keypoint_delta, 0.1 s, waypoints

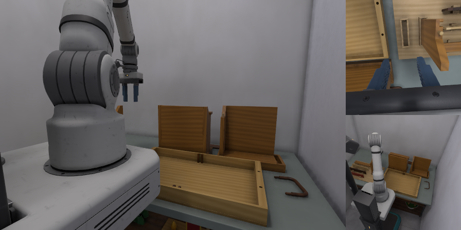R -197 47 829, -2 100 -4, -92 0 38, 46. Base. Camera 343, 0 15 99, 100 1 0

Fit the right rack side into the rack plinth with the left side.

R447502502502500502501501498 B500500500
